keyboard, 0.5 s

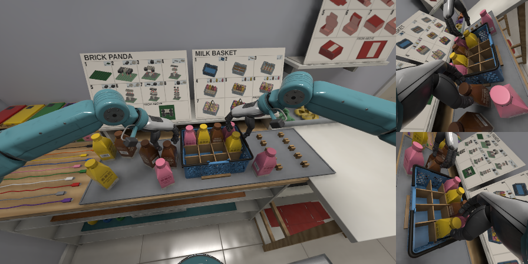R 149 345 362, 1 100 2, -79 0 61, 46, tips 15 16 125, 21 77 125, 4 77 125. L -114 371 322, 0 100 0, -78 0 -62, 44, tips 15 -17 124, 21 -76 126, 4 -76 126. Camera 513, 0 69 72, 100 0 0

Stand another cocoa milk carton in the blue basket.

R> d58 r29 s43 k1 j1
